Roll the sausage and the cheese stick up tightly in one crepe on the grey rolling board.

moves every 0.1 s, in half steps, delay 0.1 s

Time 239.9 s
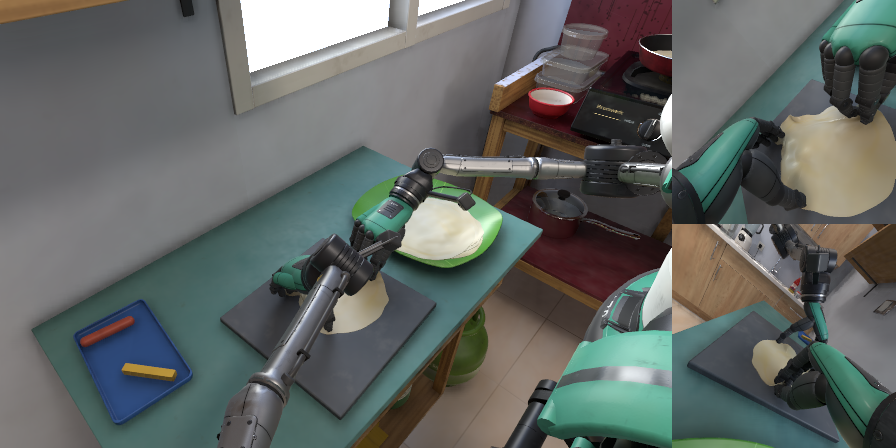C540 R519643387475593473438463431000t515540624i521553626m504552625r487547621l472549609e627605413 L491644368499600501558501419089t515505624i521401625m504400625r487401621l473401605e481585266

hold
L499504499i500499500
Lm500499501
L499504499t500502500i500499500m500497501r500498500l500499499
hold
L499504499i500499500m499498500l500499500
Lm499500500l501501501
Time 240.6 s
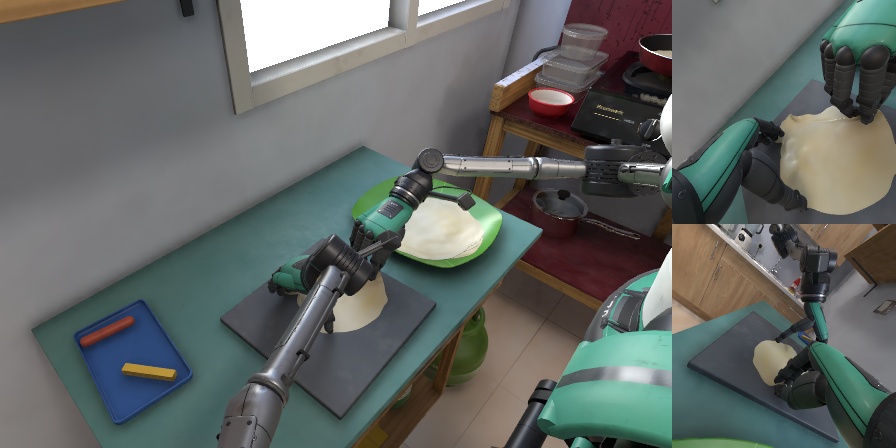C540 R519643387475593473438463431000t515540624i521553626m504552625r487547621l472549609e627605413 L491644368499600501558502419095t515508624i521399625m504397626r487398622l472399604e481585266

Lt500502500i500498500m499498500r500498500l501500500
L496504498l500499499
hold
hold
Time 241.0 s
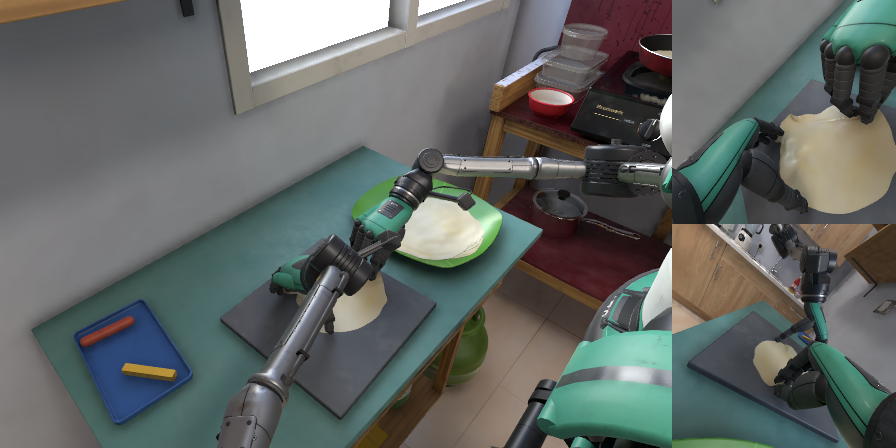C540 R519643387475593473438463431000t515540624i521553626m504552625r487547621l472549609e627605413 L491644368499600501558501419096t515510624i521396625m504395625r487396622l473400605e481585266

Lt500501500i500499500m500499501r500498500l499495498
L499506499
hold
hold
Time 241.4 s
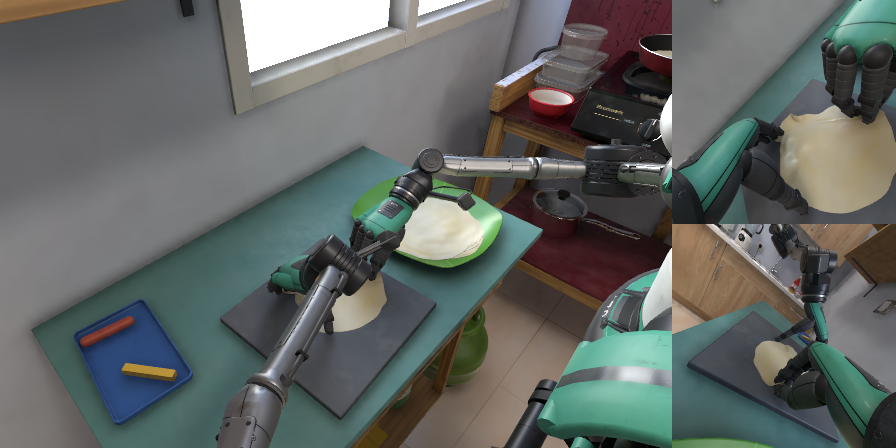C540 R519643387475593473438463431000t515540624i521553626m504552625r487547621l472549609e627605413 L491644368499600501558502419096t515511623i521396625m504393626r487394622l472397603e481585266

Lt500502499i500496498m499498499r500498499l500498499
L497506497
hold
Lm500499500
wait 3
Lm499500500
hold
Lm499501500
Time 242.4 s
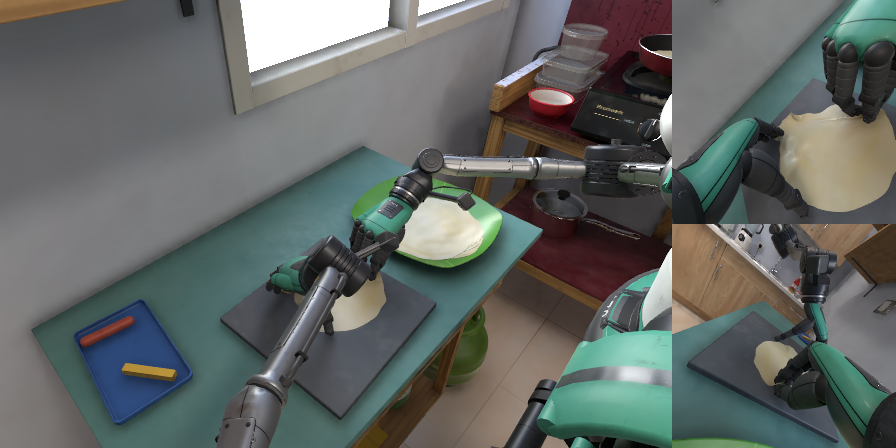C540 R519643387475593473438463431000t515540624i521553626m504552625r487547621l472549609e627605413 L491644367499600501558501419096t515513622i521397625m504391624r487392621l472394601e481585265

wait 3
Li500495498m500501501
Li500494498
Lm500502501
Li500498499
Lm499502501
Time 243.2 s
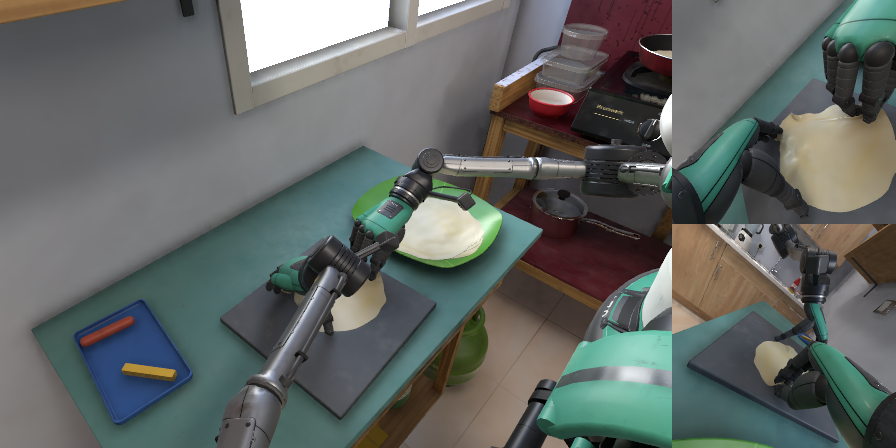C540 R519643387475593473438463431000t515540624i521553626m504552625r487547621l472549609e627605413 L491644367499600501558501419096t515513622i521392623m504392624r487392621l472394601e481585265

hold
hold
hold
hold
Lm499502501
hold
hold
Lm500503500
hold
hold
hold
hold
hold
Lm499502501
hold
hold
hold
hold
Lm500502501
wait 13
Lt500502499i500498499m499500500r500498499l500498498
Lm499499500
Ll500499499
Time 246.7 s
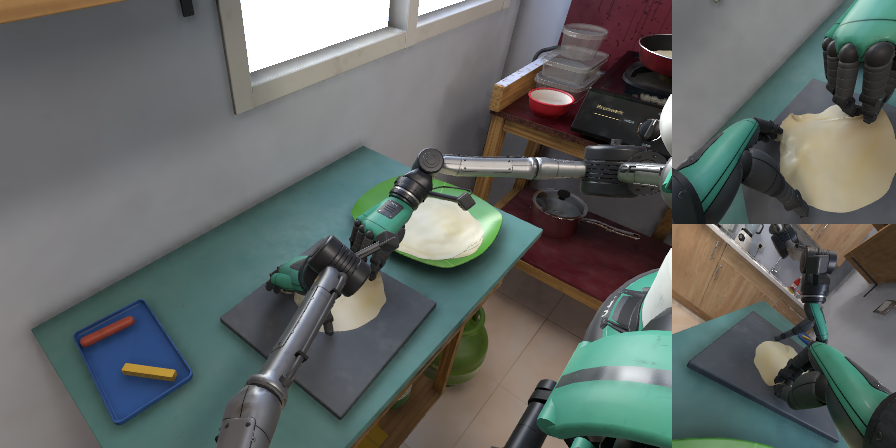C540 R519643387475593473438463431000t515540624i521553626m504552625r487547621l472549609e627605413 L491644368499600501558502419096t515514622i521392623m504392625r487391620l472394601e481585265

L499504499m500499500
Lm500499499l500498499
Ll500498499
L499504499
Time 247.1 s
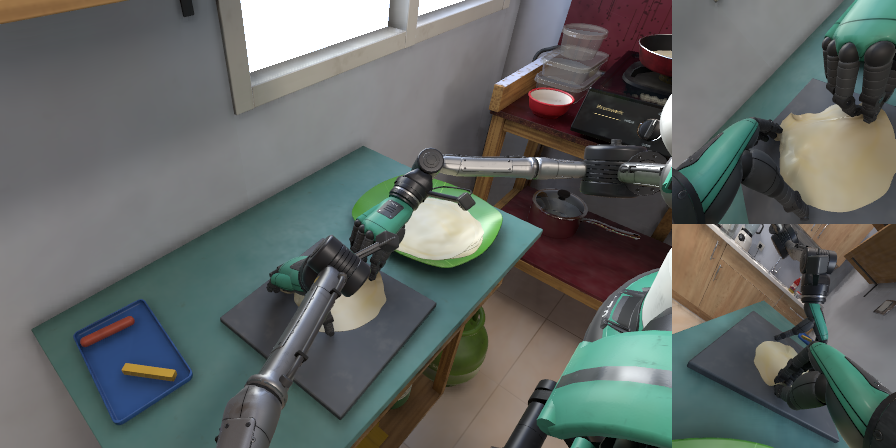C540 R519643387475593473438463431000t515540624i521553626m504552625r487547621l472549609e627605413 L491644367499600501558501419096t515515621i521391622m504391624r487390620l473396602e481585265

Lm499499500l499497498
hold
hold
L499492499
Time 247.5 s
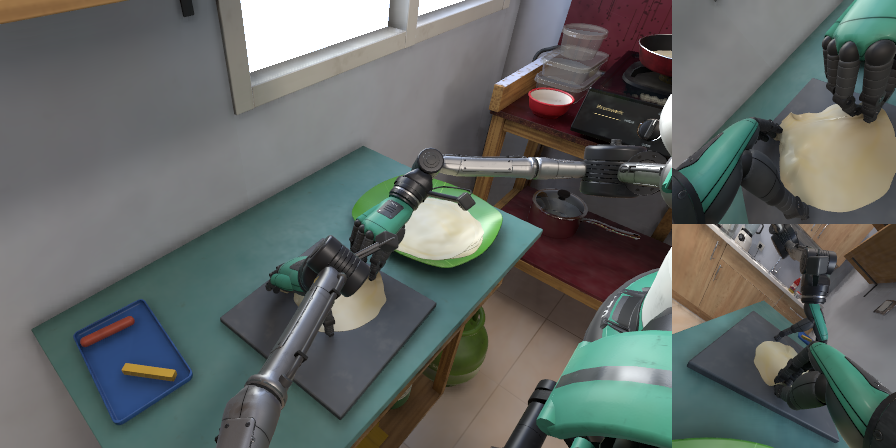C540 R519643387475593473438463431000t515540624i521553626m504552625r487547621l472549609e627605413 L491644367499600501558501419096t515515621i521391622m504391623r487390620l472393601e481585265

L500480497m500499501
L500466500
L500458500499502499500t500497502i500503502m501503502r501502501l500502501
L495456497500508500500t500496501i500502501m500503500r501503502e496474490
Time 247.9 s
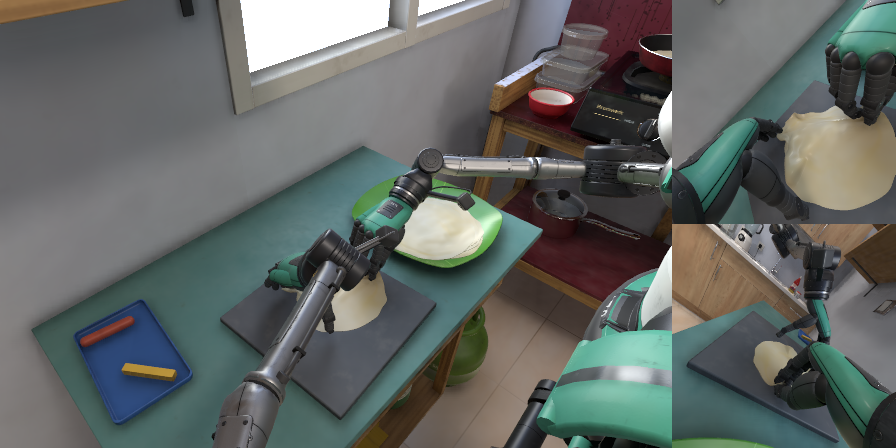C540 R519643387475593473438463431000t515540624i521553626m504552625r487547621l472549609e627605413 L490640367500600500558501419096t515516621i521391622m504390624r487390620l472393601e481584265

L488458489500514500500t501489503i500506502m500505500r500506502l500503502
L477460483500518500500t500496501m500504500r500503501
L467462475500520500500t500496501m500502501r500504500l499501501
L461466471500518500500t500505499i500502501m500504501r500502500
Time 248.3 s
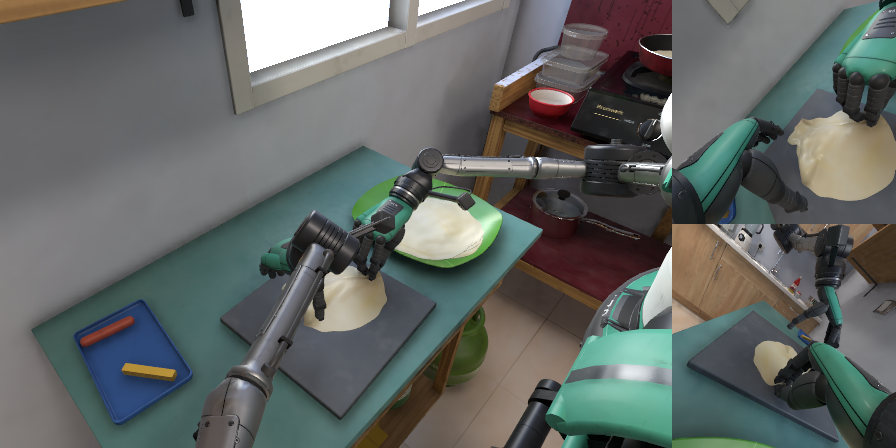C540 R519643387475593473438463431000t515540624i521553626m504552625r487547621l472549609e627604413 L488631365500600500551500414096t515508624i521397625m504395625r488395622l472398603e480579261

L459472472500514500500t500499501i500503501m500505501r500504500l500502501
L466482477499512499500m500504500
L475488484499508499500
L485494492500504500500t500498500
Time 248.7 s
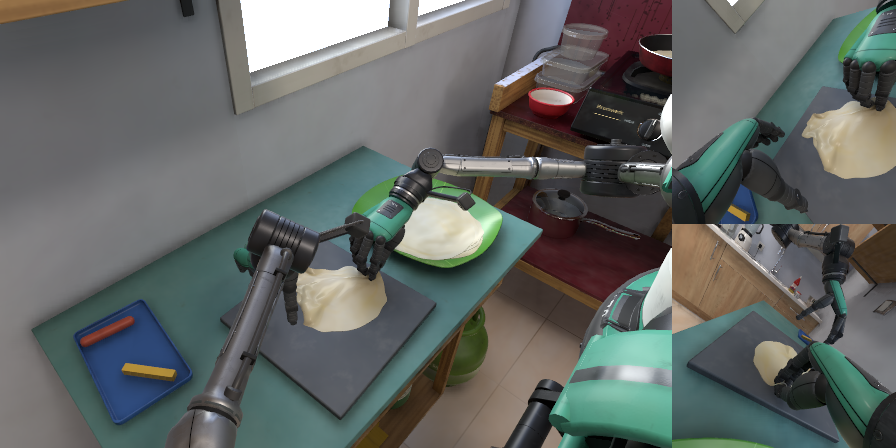C540 R519643387475593473438463431000t515540624i521553626m504552625r487547621l472549609e627604413 L480626360500600500541500409095t515509624i521399626m504399626r488399622l472400604e481576253

L496496498
hold
hold
hold
